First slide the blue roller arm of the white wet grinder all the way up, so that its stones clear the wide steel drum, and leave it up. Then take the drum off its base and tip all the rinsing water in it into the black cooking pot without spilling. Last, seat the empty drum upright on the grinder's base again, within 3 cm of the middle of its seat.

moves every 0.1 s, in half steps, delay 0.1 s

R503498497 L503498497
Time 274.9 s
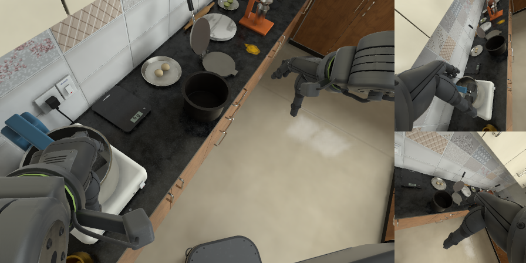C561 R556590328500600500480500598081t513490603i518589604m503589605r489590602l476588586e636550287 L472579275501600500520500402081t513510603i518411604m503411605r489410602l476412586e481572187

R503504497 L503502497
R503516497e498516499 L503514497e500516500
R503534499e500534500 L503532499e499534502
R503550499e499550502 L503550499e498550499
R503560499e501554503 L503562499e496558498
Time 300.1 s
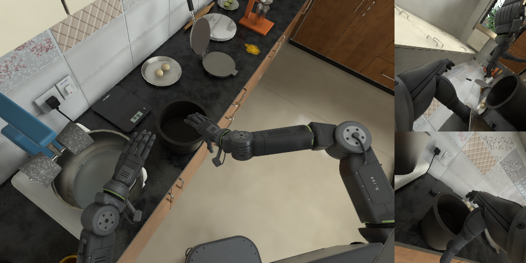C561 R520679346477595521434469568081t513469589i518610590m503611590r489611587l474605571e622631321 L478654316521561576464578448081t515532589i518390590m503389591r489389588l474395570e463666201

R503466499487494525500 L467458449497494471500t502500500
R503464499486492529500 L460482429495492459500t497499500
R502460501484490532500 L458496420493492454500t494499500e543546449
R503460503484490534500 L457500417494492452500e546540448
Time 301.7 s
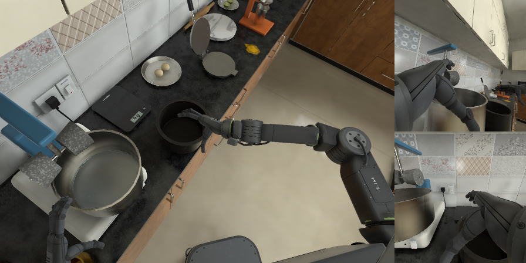C561 R510666339429565471442471576081t513469589i518610590m503611590r489611587l474605571e629642323 L451647269557531576548562439081t512531588i518390590m503389591r489389588l474395570e487682178

R466514473464494513500 L454528485479498457500
R465514475466494514500e463510495 L452536512476500460500e471478507
R464516476465496516500e464530494 L451544534470500462500e459476520
R462520478466498518500e465550490 L450548546470502464500
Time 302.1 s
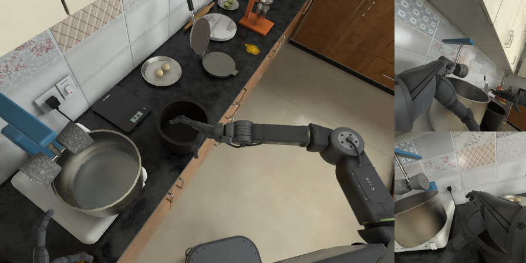C561 R504668334427551456441483579081t513469589i518610590m503611590r489611587l474605571e624642322 L443651264563523574563541434081t512531588i518390590m503389591r490389588l474395570e486681178

R461524479468502519500e462568486 L452550554467502465500
R459528483469506522500 L451552555467502465500
R457532484471510523500 L454552554467502465500
R458534487472514525500 L453554556469502465500
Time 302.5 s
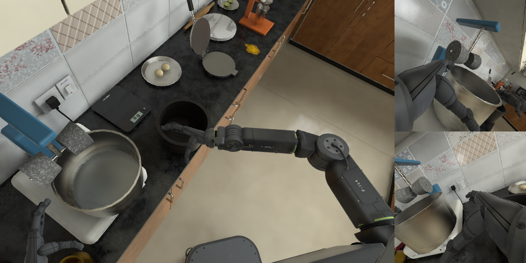C561 R497671331422534447442492581081t513469589i518610590m503611590r489611587l474605571e618652320 L434659273569522569568514428081t512531588i518390590m503389591r490389588l474395570e477675183

R457536484474516526500 L453558561472502464500
R460536486475516524500 L461566557485500468500
R462532486476514522500 L476570548506496474500
R468528489479512519500 L492568536522494483500
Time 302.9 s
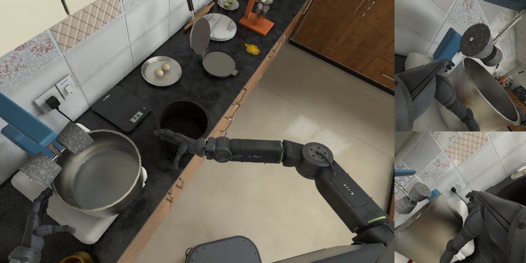C561 R489677329415514450449497586081t513469589i518610590m503611590r489611587l474605571e611660316 L426669283575516564566489426081t512531588i518390590m503389591r490389588l474395570e468669191

R473522491482510516500 L502558527530494491500e523574544
R480518492486508514500 L507544520528494494500
R485512494489506511500 L506532516521494496500
R491508496 L507520509514496497500
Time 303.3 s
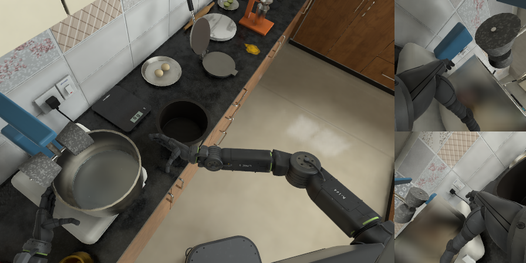C561 R483681327411500454454502589081t513469589i518610590m503611590r489611587l474605571e605667311 L424679288574501568568493427081t512531588i518390590m503389591r490389588l474395570e470678199

L505510504
hold
hold
hold
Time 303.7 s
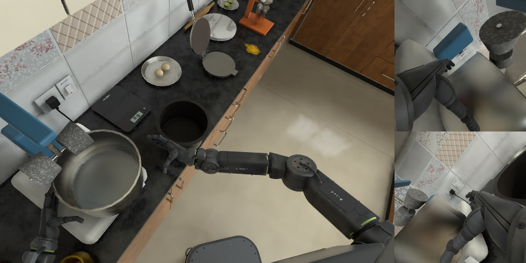C561 R482682327411497455455504589081t513469589i518610590m503611590r489611587l474605571e603669310 L425682289573496569569497427081t512531588i518390590m503389591r490389588l474395570e472683201

L503498503500502500500
L505498509500506500500
L509498515500510500500
L513498521499512502500
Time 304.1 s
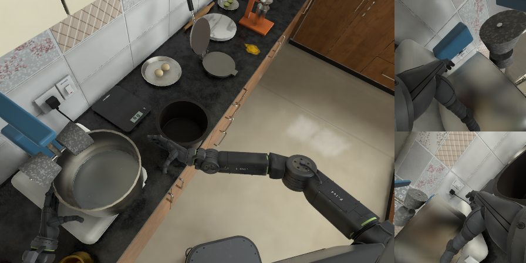C561 R482682327410497456455504589081t513469589i518610590m503611590r489611587l474605571e603669310 L425682290573496568568497427081t512531588i518390590m503389591r490389588l474395570e472682202

L523498527500514500500
L533496531500514500500
L541496532500514500500
L544496534499514502500
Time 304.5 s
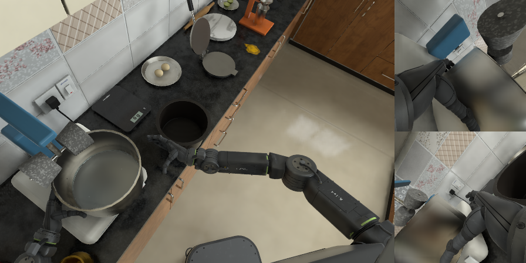C561 R482682327410497456455504589081t513469589i518610590m503611590r489611587l474605571e603669310 L428682294578496562562497422081t512531588i518390589m503388590r490389588l474395570e470682206

R502496496 L552496537499516502500i500502502m500504502
R500496496 L551496539500520500500t500500501m501505503r500502501
R492498492 L544496536500520500500i500503503
R487498490 L538498533500520500500t501500501i500504503m501506504
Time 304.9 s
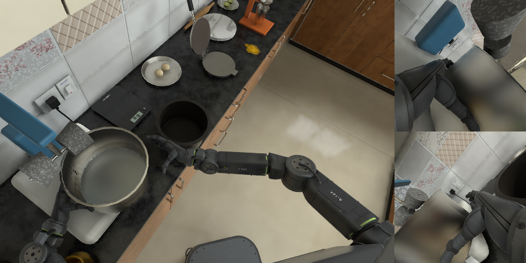C561 R481682327410497456455504589081t513469589i518610590m503611590r489611587l474605571e602669310 L433682299583496556556497417081t512531588i518387588m503386588r490388587l474395570e470682208

R486496488 L532498526500516500500i500504503m500506504
R485496485 L528498520500514500500t500499500r500502501
R488496488 L526498515m500506504
R491496490 L524498510i499504503r500501501
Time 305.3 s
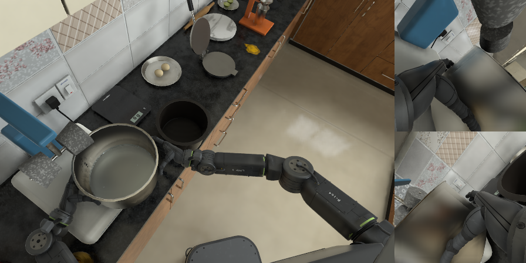C561 R478682325411497455455504589081t513469589i518610590m503611590r489611587l474605571e599668308 L439682304588496548548497412081t513531589i518389589m504388590r490389587l474395570e468682214

R496496494t499500500 L521498507m500506504
Rt498501500m500499501 Lm500507504
hold
Li499505503m500508504r499501502
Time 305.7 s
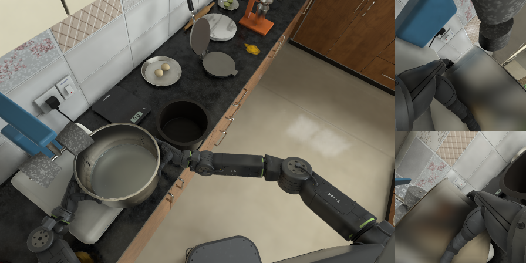C561 R477682325411497455455504589081t512468589i518611589m503612590r489611587l474605571e598668308 L439682305588496547547497412081t513531588i518389589m504387590r490389587l474395570e468682214

Rt500501500i500498501m501498502
Lm500509505
R496498494m501497503 Li499506504r500502502
R490498492t500501501 L521496507m500509505
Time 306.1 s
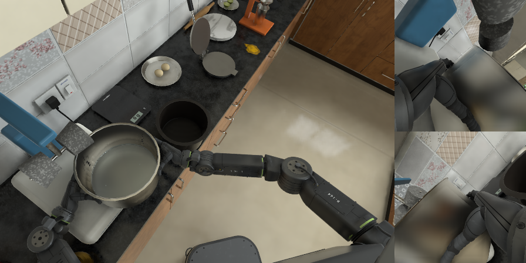C561 R477682325411497455455504589081t513468588i518611589m504612590r489611587l474605571e598668308 L439682305588496547547497412081t513532588i518389589m504388589r489388588l474395570e468682214

R487498490t501501501 L525496508m500510505r500503501
R484496487m500496502 L527496509m500510506
R482496486t500501502m500495503 L528496510
Rt499501502i499498502 Lt500499502i500507505m500511507
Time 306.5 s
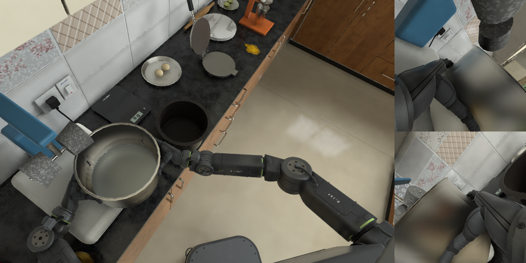C561 R477682325411497455455503589081t514468588i518611589m504613590r489611587l474605571e598668307 L439682305588496548548497412081t512532588i517389588m503387589r489388587l474395570e468682214

Ri499497502m499495503r500500501 Lr501503502
Rt498502502m499494503 Lm500512507
Lt501499501i500508506m501513507
Rt498502502i500496503m499493504 Lr501504503
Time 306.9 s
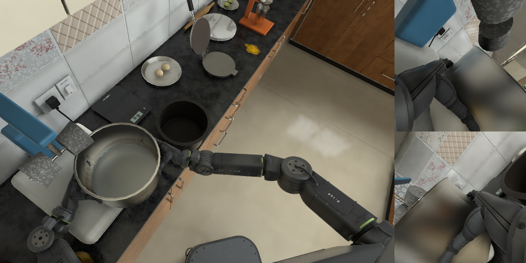C561 R477682325411497455455503589081t514468588i518611589m504613590r489612587l474605571e598667308 L439682305588496547547497412081t512531589i517389588m503387589r489388587l474395570e468682214

R480496485 Lm501514507
R478496484t498502502 L528498510i501509506
R477496482m500492504 L530498510m501515507
R477494482497502501500m500492505r501498501 L532494511498504499500t502499501m501515508r501504503
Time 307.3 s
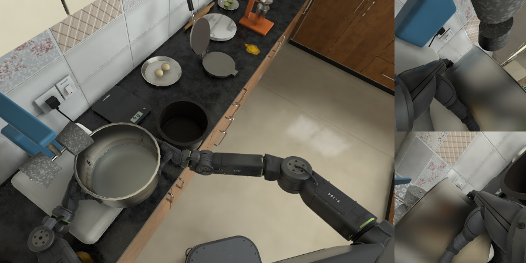C561 R477682325411497455455503589081t514468588i518611589m503612589r489612587l474605571e598667308 L440682305588496548547497412081t512531589i517388589m503387589r489388587l474395570e468682214

R477492482496502498500t497503503i500495504 L535492510496504498500i500510506
R479488483493502497500m499491505 L536488508493504497500i500510507
R480482481489502495500r500498501 L536484508492504494500t503498502m500516509r501505503
R482478482485502494500t500503503m499490506e481500488 L538478507488502493500m500517509
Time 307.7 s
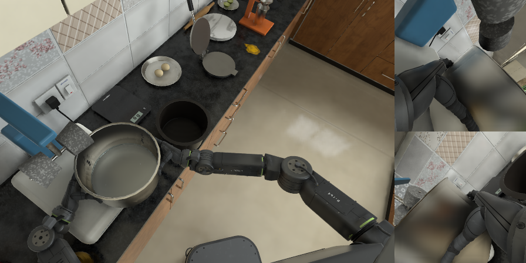C561 R477682325411497455455505589081t511468588i518611589m504613589r490612587l474605571e598667308 L440682305588497548548495412081t510531588i518389588m503387589r490388587l474395570e468682213

R484472480483500493500t503503503i500494504e479480498 L541474506484502491500t507499502i500511507m500518509
R486468477480500492500t508502503r500497502e479448509 L545468506480502490500t510499502
R488464476476500490500t512502504m500488507e476420516 L546464504478502486500t512499502i500512507m501520509r500506504
R492464473474500489500t514502504i501493505 L549462501476502486500t513499502i500512508r500506505
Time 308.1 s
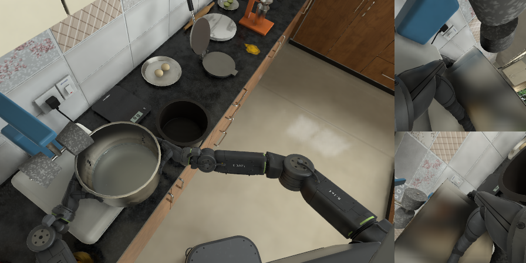C561 R478679326411497455455515588081t503469588i517611589m502614589r489612586l474605571e601666310 L441680306587497549548486414081t506531588i517388588m503386589r490388586l474395570e467679209

R493464471475500487500t516502504m501487507r500496503 L550462499476502486500t515499502i501513508m501521509
R493466469473498487500t516502503m501486507 L551464497476502486500t515499502r500507505
R494468472473498487500t516502503i501493505e476426501 L550464499474502485500t515499502m501522509
R494472472473498487500t514503503m501486507e476432496 L549464501474502485500i501513508
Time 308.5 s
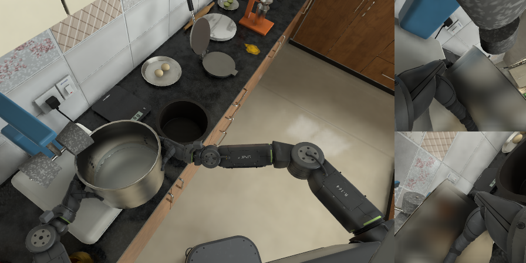C561 R480675325411497454455529585081t509469588i517611589m503613589r489612587l474605571e602653314 L443676304586497551548471417081t510532589i517388589m503387589r489388587l474395570e466674204

R497474471474498485500t512503503i501492505m501485507r500496503e478434495 L551466502474500485500i501514508m501522509
R495474470474498485500e475432492 L549468501476500484500t509498501e491472490
R495474470472496484500m501485507 L549468501476502484500i501514508m502522509e488460486
R495474470472496484500t506504503i500492505r500497503 L548468500476502484500m502522509e487458490
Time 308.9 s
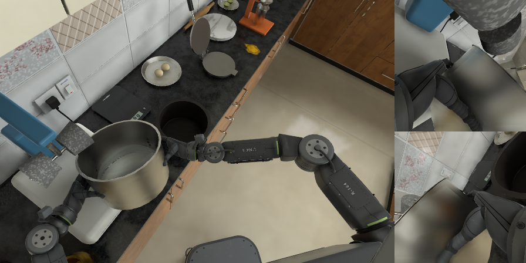C561 R482671325411497454457544579081t517468588i518611589m504612590r490611587l474605571e604643316 L446672303585498553546455424081t516532589i517389589m503388590r490390588l474395570e465669200

R495476470472496484500t504504503 L548470500474502485500t505497502i501514509m502523509e488460493
R494476472474496485500i500492506m500484508 L547472502476502486500t504497502e490468498
R494478474476494486500t502504504r499496503 L546474504476502484500t503497503
R491480475478494486500t502504504 L545476506480502485500t503497503
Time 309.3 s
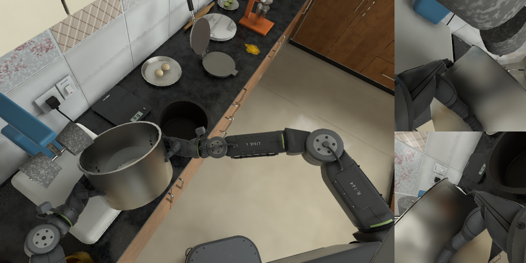C561 R485668324412498453461560570081t517468588i518611589m504612590r490612587l474605571e604632316 L449669302584498555543439433081t517532588i518389589m503388590r490390588l474395570e464663197

R489482474479496489500t501504504i500491506m500483508 L543478507482502486500t503497503m501524509r500505503
R489484474480496490500 L540478508485502489500t503497503m501524509
R487486473482496490500t502505504m500482508r499495503e472486484 L537478509487504490500t503497503i501515509r500504503
R486488472486496492500i500490506 L537480509489504491500
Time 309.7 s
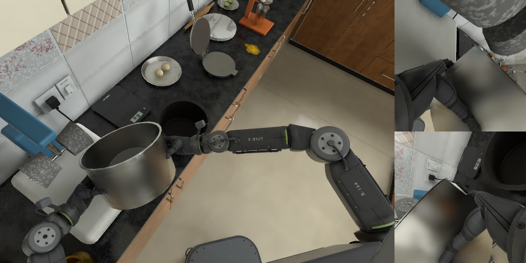C561 R486667325412498452464569563081t514468589i518611589m504613589r490612587l474605571e604628315 L450668302583498556540431439081t514532589i518389589m504388590r490390588l474395570e463661197

R486488472490496494500t503505503m500481508 L537482509492504492500m501525509
Rr499494504 L535484510495504496500
Rt503505504 L535484510497504497500t504497502
Rm500480509 Lt503496503r499504503
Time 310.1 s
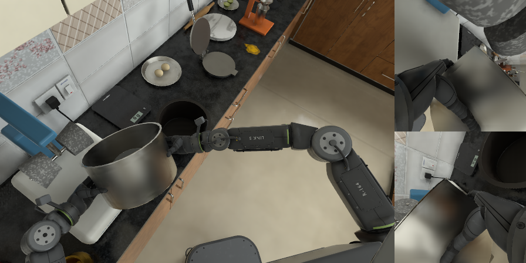C561 R486666325413499451466573559081t513468588i518611589m504613589r490612587l474605571e604627315 L451667301582499557538427443081t513532589i518389589m504388590r490389588l474395570e463660197

Li500516508m501526509
Rt503505505i500489507m500479509
hold
R481494473r499493504 L532486511t505496503
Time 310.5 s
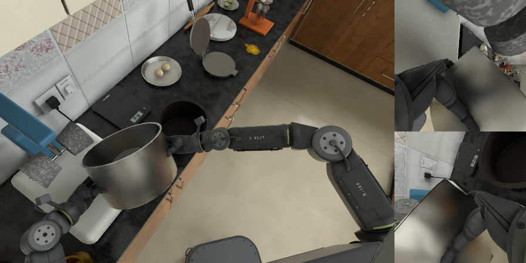C561 R486666325413499451466573559081t512468588i518611589m503613590r490612587l474605571e604627315 L451667301582499557537426444081t512532588i518390589m504388590r490389588l474395570e463659197

Rm500478509 Li500516509m500527509
Re470502488 L532488511r499505502e494482508
Rt504506505m500478509r499494505e470500490 Lt506496504e494476508
R482494471m500477509e470498490 Li500516509e497470507
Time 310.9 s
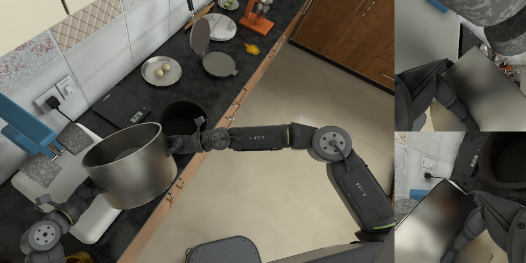C561 R486666325413499451466573559081t513468588i518610589m503612590r489611587l474605571e604627315 L451667302582499557538426444081t512532588i518390589m503388590r490389588l474395570e463659197

Re470496490 Lm501528509e497466507
Rt503506505e470496490 Lr500503503e496462509
Rr499493504e470496490 Le496458509
Ri499489506m500476509e468496489 Lt505495504e496454509
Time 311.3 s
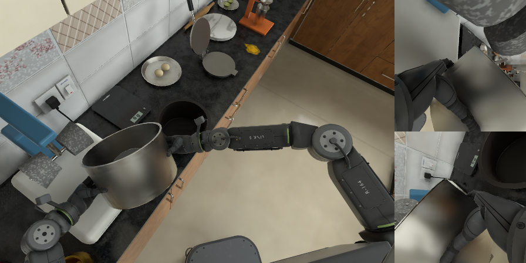C561 R486666325413499451466573559081t513468588i518610590m503612590r489612588l474605571e603626316 L451667302583499556538426444081t513532589i518390589m503388590r489390588l474395570e463653197

Re469494487 Li500516510e495452511
Re469496487 Lm501529509e495452511
Rm500476509e469496485 Li500517510e496454514
Ri500489507e468496484 Le496452514
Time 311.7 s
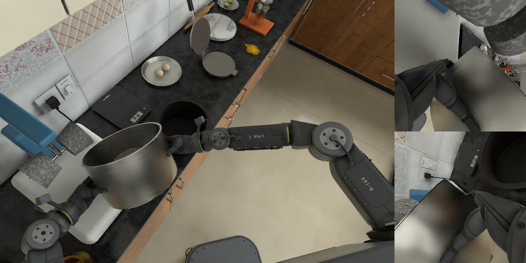C561 R486666325413499451466573559081t513468588i517610589m503612590r489611588l474605571e603624316 L451667302583499556538426444081t513532588i518389590m504388590r489389588l474395570e463647197

Rt502507506m500475509e468496482 Lr499503502e496452516
Re467496480 Le496454516
Re467498480 Le495456517
Rr500494504e468498478 Le497458518
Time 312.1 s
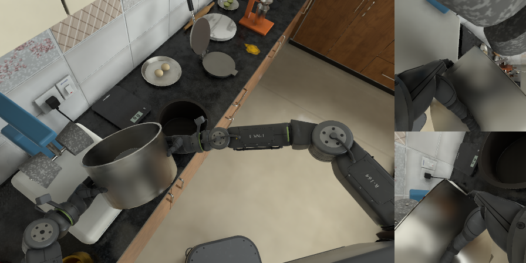C561 R486666325413499451466573559081t513468589i517610590m503612590r489611588l474605571e603624316 L451667302583499557538426444081t513532588i518389590m504389590r489390588l474395570e463642198

Re467498475 Lm500529509r500502502e497458518
Rm500475509e468496474 Le499460519
Rm500474509e466496473 Lt505494505i499518509e498460521
R480492470e466496473 Le499468519
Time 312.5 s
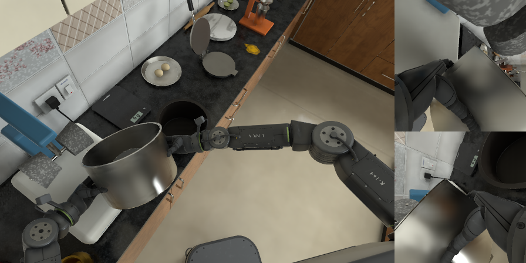C561 R486666325413499451466573559081t513468589i518610590m503612590r489611588l474605571e602623314 L451667302582499557538426444081t513532588i518389590m503389590r489389588l474395570e464635199

Re468498474 L533486509t504494505e499476517
Rt502508506 Li500517509r500502501e498484514
hold
Ri500490506 Lt505494505
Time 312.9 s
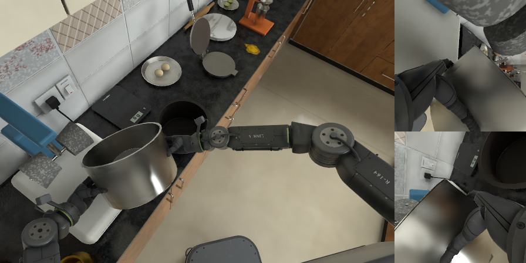C561 R486666325413499451466573559081t513468588i518610590m503611590r489611588l474605571e601622312 L451667301582500557538426444081t513532589i517390590m503389590r489389588l474395570e464631201

hold
hold
R486490472494498500500m500474508 L534486512500504496500
R492488473492498499500r500495504 L538484512498504495500
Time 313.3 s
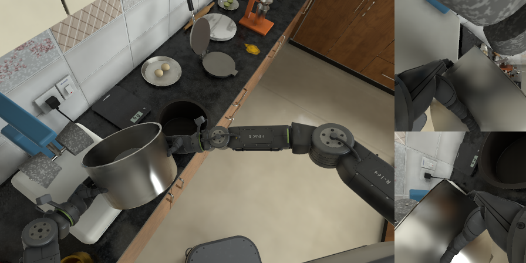C561 R486666325413499451466573559081t513468588i518610590m503611590r489611588l474605571e601622312 L451667301582500557538426444081t513532589i518390590m503389590r489389588l474395570e464631201

R499486476491498496500 L545482512497504492500
R505484478491498496500 L553480513495504491500r500501501
R511480479489498495500i499491506m500473509 L558478516493504491500
R516480478487498495500t504508507e503486503 L565476516491506490500
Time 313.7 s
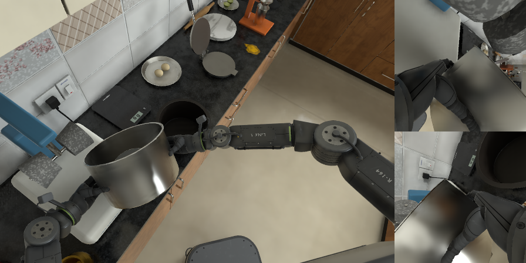C561 R488666326412499452468575557081t512468588i518610590m503611590r489611588l474605571e603621314 L453667302582500557537425446081t512532589i518390590m503389590r489389588l474395570e464630200

R519476480485498494500r500495503 L568474518489506489500
R525474482485498494500 L573472517489506489500
R529472482484498496500 L577470519489504489500
R530472484486498496500i501491505r501495503e520484510 L580468520491504490500t505493505i502517509
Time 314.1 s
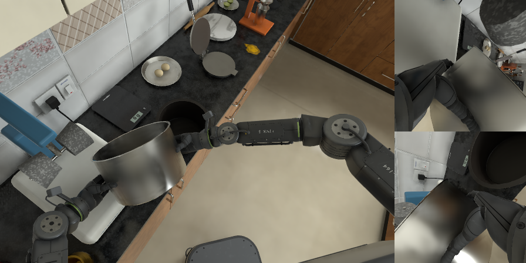C561 R494665327412500452472580553081t512469589i517610590m502611590r489611588l474605571e608617317 L459666304583500556533420450081t513531589i516390590m502389590r489389588l474395570e463626200

R534468486488498497500t504508506e523484512 L583464524493504491500m503529508
R536466487490498498500r502495503e530480510 L585462525494506493500
R538464486492498499500i502491506 L585460525496506494500t505493505
R540464486492498499500 L585460525496506494500
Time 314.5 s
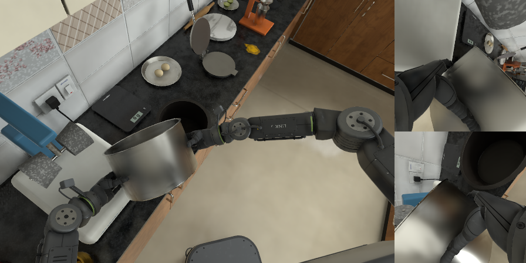C561 R503662329412500453475584548081t513469589i517610590m503611590r489611588l474605571e616613320 L467663306583500556530416455081t513532588i517390590m503389590r489389588l474395570e462623200

R540466486494500500500m502472509 L586464523499506493500r500501500
R540468486 L587468525500506494500
R540472486496500500500 L587472525500508494500e481466535
R542474487497500501500 L587476525500508494500t503493506i501516508m502528509e479462545
